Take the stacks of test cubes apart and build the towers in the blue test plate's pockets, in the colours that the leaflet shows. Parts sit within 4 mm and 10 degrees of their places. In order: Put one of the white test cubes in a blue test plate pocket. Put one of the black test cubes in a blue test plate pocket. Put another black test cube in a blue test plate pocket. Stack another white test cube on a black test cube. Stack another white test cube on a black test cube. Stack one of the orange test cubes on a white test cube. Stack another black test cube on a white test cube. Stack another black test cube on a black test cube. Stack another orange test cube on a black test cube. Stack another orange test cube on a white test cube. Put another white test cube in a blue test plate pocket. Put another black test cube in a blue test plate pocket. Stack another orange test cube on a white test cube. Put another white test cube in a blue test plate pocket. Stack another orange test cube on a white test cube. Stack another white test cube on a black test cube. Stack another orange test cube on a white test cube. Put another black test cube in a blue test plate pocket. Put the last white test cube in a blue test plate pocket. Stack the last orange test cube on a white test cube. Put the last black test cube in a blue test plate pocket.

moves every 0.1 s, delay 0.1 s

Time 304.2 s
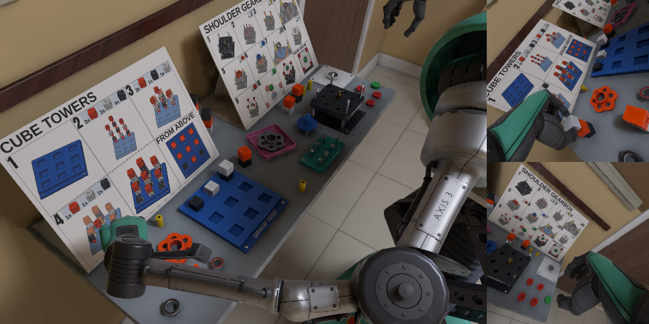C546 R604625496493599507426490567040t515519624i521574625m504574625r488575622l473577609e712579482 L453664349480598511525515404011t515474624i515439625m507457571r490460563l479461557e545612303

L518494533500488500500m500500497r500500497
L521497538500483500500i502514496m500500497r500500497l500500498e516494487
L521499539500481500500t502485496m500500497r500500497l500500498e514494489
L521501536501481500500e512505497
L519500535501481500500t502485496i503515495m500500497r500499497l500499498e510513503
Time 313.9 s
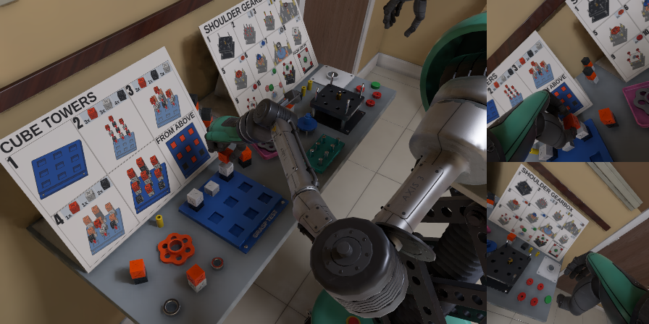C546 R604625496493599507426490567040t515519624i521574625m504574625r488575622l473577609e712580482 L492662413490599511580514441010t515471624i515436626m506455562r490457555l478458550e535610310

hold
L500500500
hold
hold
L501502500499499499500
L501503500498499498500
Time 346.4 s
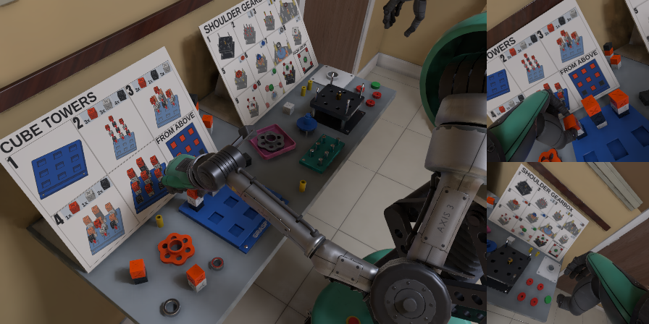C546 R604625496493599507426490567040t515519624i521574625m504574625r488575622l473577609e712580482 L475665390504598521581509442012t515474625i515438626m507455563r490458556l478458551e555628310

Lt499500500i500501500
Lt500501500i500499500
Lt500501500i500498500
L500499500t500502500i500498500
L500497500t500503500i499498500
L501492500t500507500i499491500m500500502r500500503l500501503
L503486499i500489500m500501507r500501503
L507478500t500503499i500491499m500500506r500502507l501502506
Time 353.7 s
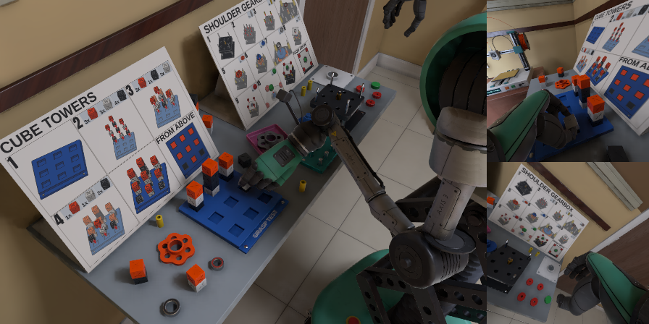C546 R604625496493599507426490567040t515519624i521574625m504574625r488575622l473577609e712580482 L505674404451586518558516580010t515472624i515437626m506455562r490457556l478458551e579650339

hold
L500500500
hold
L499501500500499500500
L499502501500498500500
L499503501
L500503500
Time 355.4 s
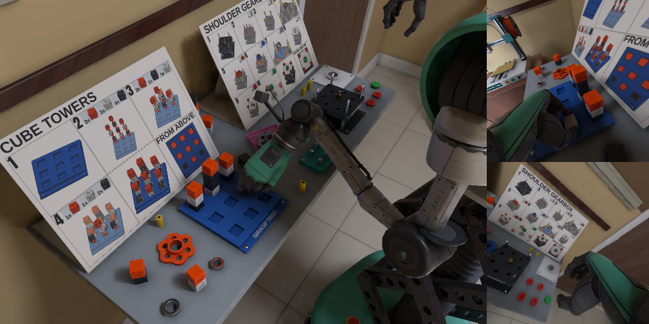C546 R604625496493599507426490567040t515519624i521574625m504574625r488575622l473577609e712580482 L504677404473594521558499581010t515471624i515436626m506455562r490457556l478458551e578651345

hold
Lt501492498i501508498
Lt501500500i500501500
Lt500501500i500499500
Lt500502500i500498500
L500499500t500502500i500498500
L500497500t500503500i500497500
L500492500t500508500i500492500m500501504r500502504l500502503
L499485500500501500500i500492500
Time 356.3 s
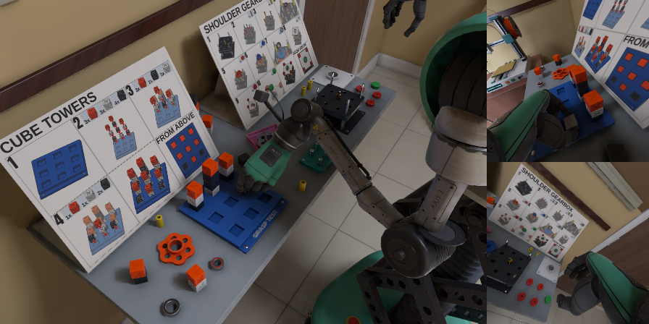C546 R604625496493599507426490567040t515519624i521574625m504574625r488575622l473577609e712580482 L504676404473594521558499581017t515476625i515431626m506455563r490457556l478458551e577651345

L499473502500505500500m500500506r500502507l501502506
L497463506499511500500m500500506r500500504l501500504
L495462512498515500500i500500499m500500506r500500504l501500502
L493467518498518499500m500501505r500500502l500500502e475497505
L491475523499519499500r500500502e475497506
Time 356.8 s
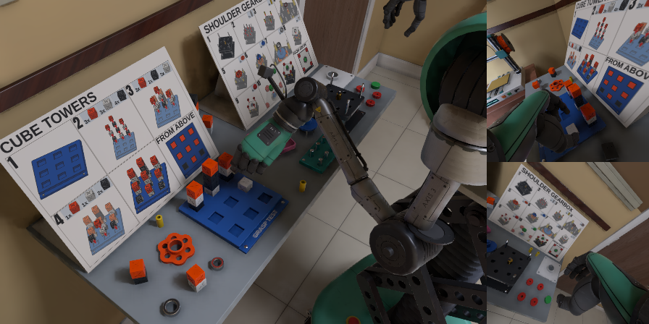C546 R604625496493599507426490567040t515519624i521574625m504574625r488575622l473577609e712580482 L502660409478595524573500568025t515481624i515426625m506456572r490459563l479460557e569650347

L490482526499519500500m500500502r500500502e478497507
L490489528499519500500l500500502e481497508
L490493528499519500500r500501501e483496507
L490496528499519501500r500501501e484496506
L490498527499518501500l501501501e485495505
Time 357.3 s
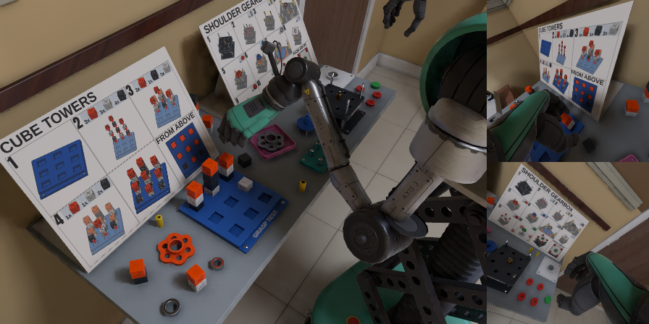C546 R604625496493599507426490567040t515519624i521574625m504574625r488575622l473577609e712580482 L498654422486595527591501542025t515481624i515426625m506456574r490459566l478460559e561649350

L489499528499518501500
L489499529499519501500
L489499529499519501500
L489499530500519501500
L488501533500519501500
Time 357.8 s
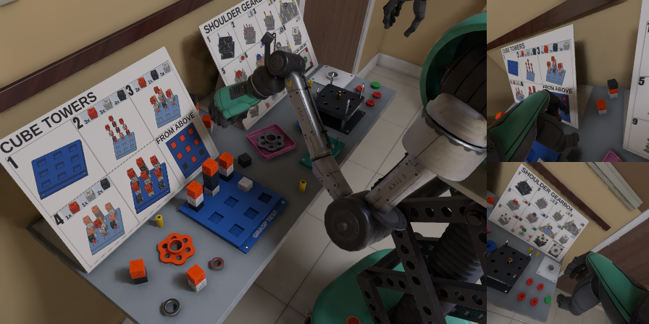C546 R604625496493599507426490567040t515519624i521574625m504574625r488575622l473577609e712579482 L493653437494596528599504510025t515481624i515426625m506456574r490460566l479461560e552646354

L487503535500518501500
L486506535500516501500
L486509532500513501500
L490510521500509501500
L495509510
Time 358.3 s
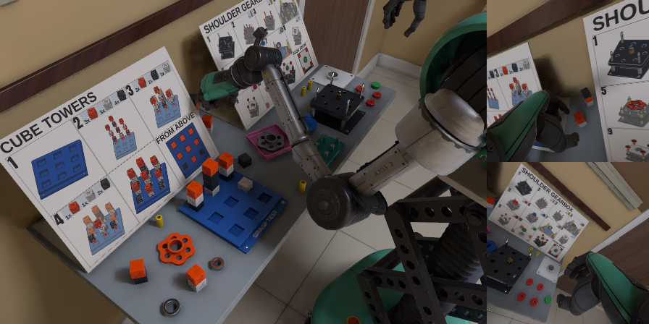C546 R604625496493599507426490567040t515519624i521574625m504574625r488575622l473577609e712579482 L486657454500596528598505481025t515481624i515426625m506456574r490460566l479461560e544642363

L498506502
L499504500
hold
hold
hold
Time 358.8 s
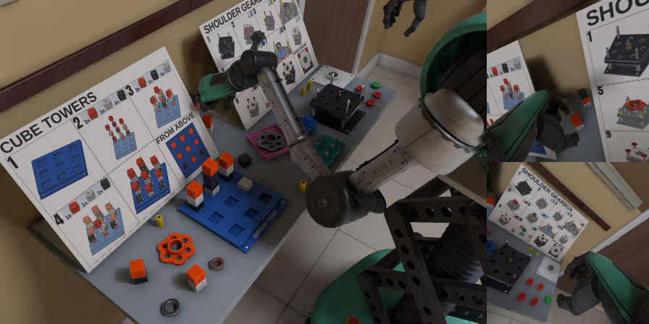C546 R604625496493599507426490567040t515519624i521574625m504574625r488575622l473577609e712579482 L485659455500596528598505480025t515481624i515426625m506456574r490460566l479461560e544642363

L495494511
L489490523
L480490532
L474495533500501499500
L469500529
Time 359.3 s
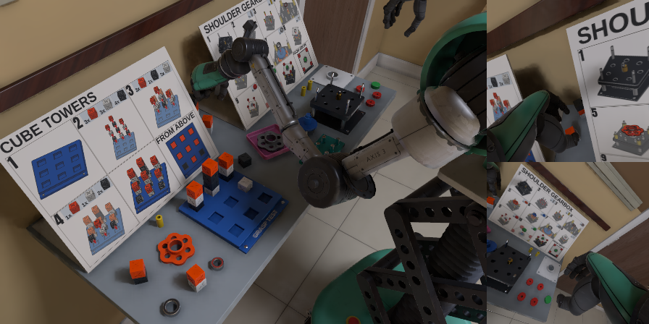C546 R604625496493599507426490567040t515519624i521574625m504574625r488575622l473577609e712579482 L480656465501596528598505480025t515481624i515426625m506456574r490460566l479461560e541639372

L470506522
L477507513
L487505507
L494502503
L497501501
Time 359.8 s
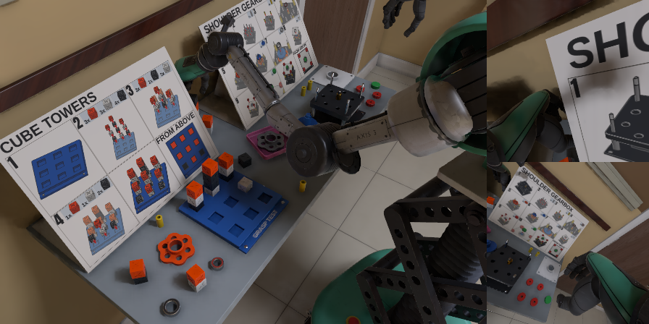C546 R604625496493599507426490567040t515519624i521574625m504574625r488575622l473577609e712579482 L468658474502596528598504479025t515481624i515426625m506456574r490460566l479461560e536631384

hold
hold
hold
L500509499t500495500i500504500
L500518499500500501500
L501519499t500495500i500504500
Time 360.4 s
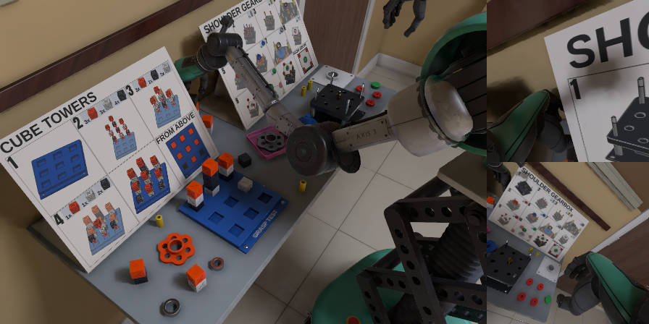C546 R604625496493599507426490567040t515519624i521574625m504574625r488575622l473577609e712579482 L468661474501596528598505479022t515479624i515427625m506456574r490460566l479461560e537631383

L500513500t500495500i500504500e500502497
L500508500t500496500i500504500e498500498
L500505500t500496500i500504500
Lt500495500i500504500
L501499499t500495500i500504500
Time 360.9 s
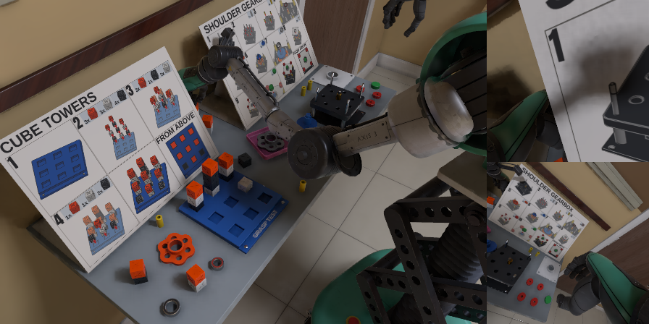C546 R604625496493599507426490567040t515519624i521574625m504574625r488575622l473577609e712580482 L468666474501596528598505479014t515473625i515432625m506456574r490460566l479461560e537632383

L503495498t500495500i500504500
L508490495500499500500t500496499i500504499l500500499
L519484490500497499500t501491497i501510497m500500497r500500497l500500498
L529480483501494499500t501487495i502514495l501500497
L532481474502490498500i502513496m500500497r500500497
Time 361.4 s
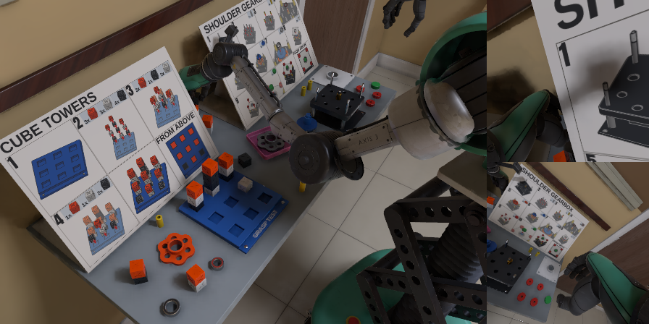C546 R604625496493599507426490567040t515519624i521574625m504574625r488575622l473577609e712580482 L473661471500596528598505482010t515470624i515435625m506456573r490460565l479461559e539635378

L530484465502487498500t501485496i502513497m500500497r500500497l501499497
L526488457502485497500m500500497r500500497
L521491452502483497500m500500497r500500497l500500498
L517494450502482496500i502514496m500500497r500500497l500500498e516512473
L514495451502481496500e516510474
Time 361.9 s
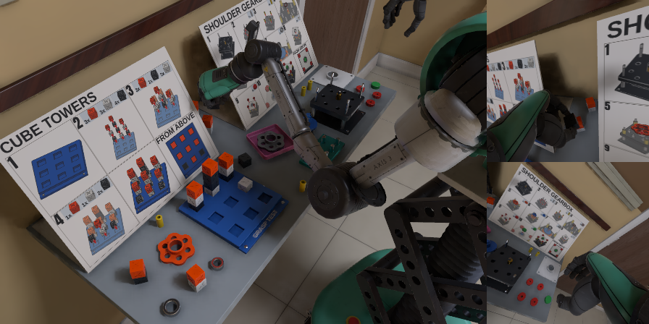C546 R604625496493599507426490567040t515519624i521574625m504574625r488575622l473577609e712580482 L486654450496595532600502508009t515469624i515435625m507456568r490460560l479461555e549644364

L512496452503481497500m500500497r500499497l500499498e517509477
L512497453503481497500e519509479
L512498454503481498500m500500497l500499498e520508480
L512497454503480498500e521506481
L512497453503480498500m500499498r499499499l500499499
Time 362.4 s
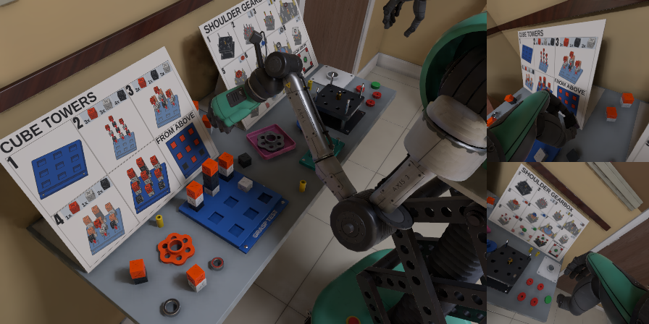C546 R604625496493599507426490567040t515519624i521574625m504574625r488575622l473577609e712580482 L492653428490593536593496537009t515469624i515435625m507456565r491459557l479460552e556648354

L512499452503481498500
L511504451503481499500
L509511451503482499500r500498499l500499499e529501473
L506523457503483499500e523496465
L503534465503485500500e522494468
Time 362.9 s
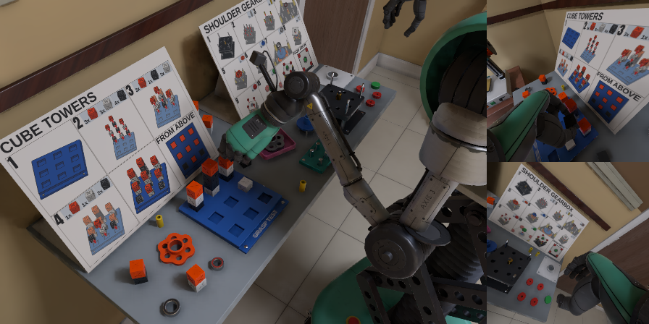C546 R604625496493599507426490567040t515519624i521574625m504574625r488575622l473577609e712580482 L497654404480591537575491565009t515469624i515435625m507455563r490458556l478458551e570650343

L499539476502488500500e518495477
L496539486501490500500e508495483
L496528493501494500500e500496489
L498517497e500498494
L499507498
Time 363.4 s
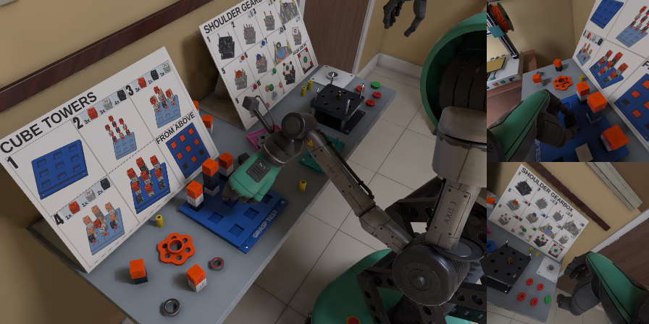C546 R604625496493599507426490567040t515519624i521574625m504574625r488575622l473577609e712580482 L496672392473589535561487579009t515469624i515435625m507455563r490457556l478458551e577647331

L499503499
hold
hold
hold
L501501502501499501500
L502503502502498501500
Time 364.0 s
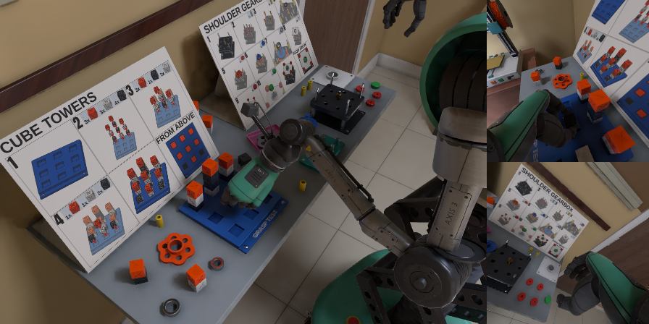C546 R604625496493599507426490567040t515519624i521574625m504574625r488575622l473577609e712580482 L496673392473590535561487579009t515469624i515435625m507455563r490457556l478458551e577647330

L502504501501498501500
L501503500
L500502498
L500502496499500500500
L500502499495500499500
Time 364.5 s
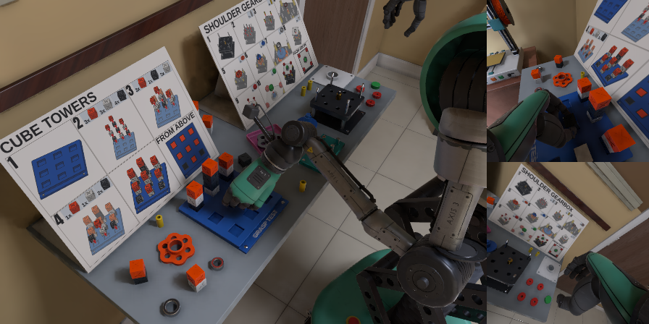C546 R604625496493599507426490567040t515519624i521574625m504574625r488575622l473577609e712580482 L496675392471589536559487580009t515469624i515435625m507455563r490457556l478458551e579647330

L500503503489500498500
L499503506485500497500
L498503506485500497500
L499502504489500498500
L500501502494500499500
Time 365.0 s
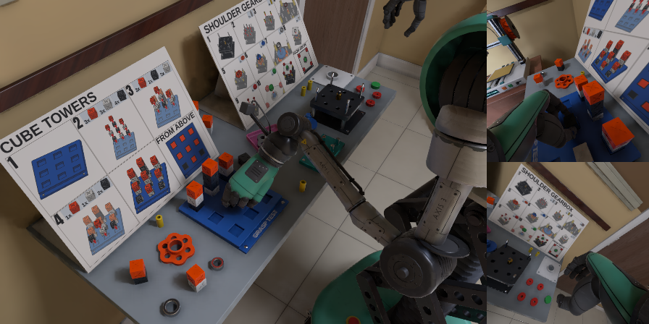C546 R604625496493599507426490567040t515519624i521574625m504574625r488575622l473577609e712580482 L496677393474595519559500581009t515470624i515435625m507455563r490457556l478458551e572648336

L500500501
hold
hold
hold
Lt501493498i501507498
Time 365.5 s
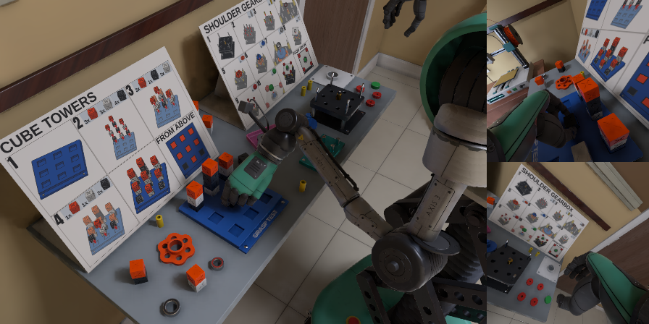C546 R604625496493599507426490567040t515519624i521574625m504574625r488575622l473577609e712580482 L496677393475596514559504581009t515470624i515435625m507455563r490457556l478458551e570649338

Lt500501500i500501500
Li500499500
Lt500501500i500498500
L500499500t500502500i500498500
L500497500t500503500i500498500
L500491500t500508500i500494500m500501504r500502504l500502503e495499499
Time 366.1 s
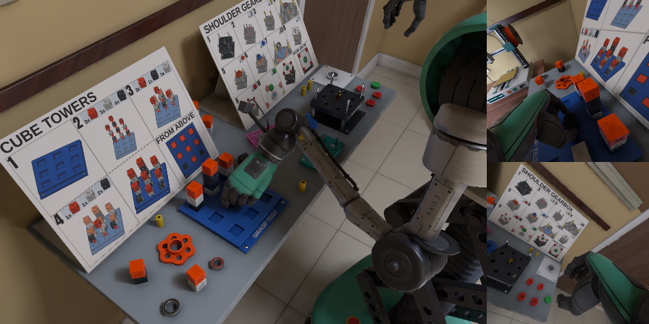C546 R604625496493599507426490567040t515519624i521574625m504574625r488575622l473577609e712580482 L496677393475596514559504581013t514472624i515432626m507455563r490457556l478458551e570649338

L500483501i500496500m500501506r500501504l500501503e493498499
L501469505499505501500i500497500r500502507l501502506e490497499
L503458510499511502500t501501500m500500506l500501504e486496498
L505458519498516503500m500500506r500500504l500500503
L507464528498519503500r500500502l500500502
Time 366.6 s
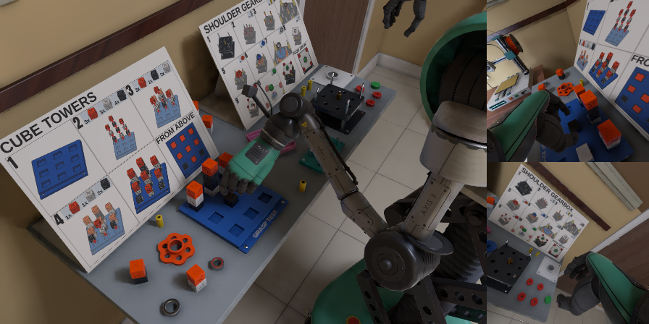C546 R604625496493599507426490567040t515519624i521574625m504574625r488575622l473577609e712580482 L497663396474595516567506574022t515479624i515428626m507456570r490459563l478460556e564647337

L508475534499520503500r500500502
L508484536499520503500
L509491537499520503500r500500502l501500501
L508494536500520503500r500501501e488497504
L508497536500520503500e489497502
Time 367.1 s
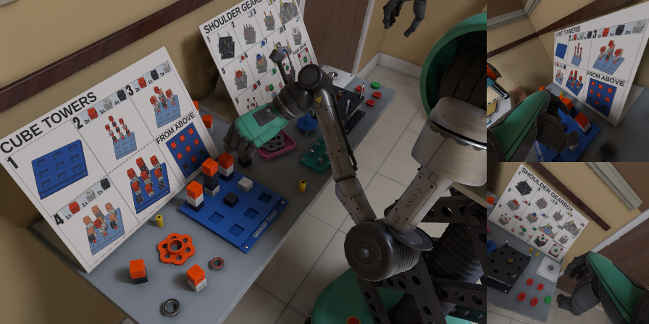C546 R604625496493599507426490567040t515519624i521574625m504574625r488575622l473577609e712580482 L501653414475594522588512546022t515479624i515427626m507456574r490459566l478460558e557646341

L506498535500520503500l500501501e489497503
L504500536501520503500e490497504
L500501537501520503500
L494503537501520503500
L488506537502520503500
